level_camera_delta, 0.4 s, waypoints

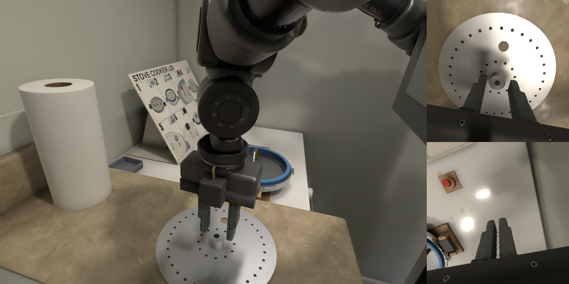R 143 231 917, 0 100 0, 38 0 92, 6. L 19 291 294, 0 100 0, 94 0 -35, 34. Base. Camera 391, 2 43 90, 100 -4 0

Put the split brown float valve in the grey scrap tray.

R500500500500500500502 L523477563512498496500 B500500500
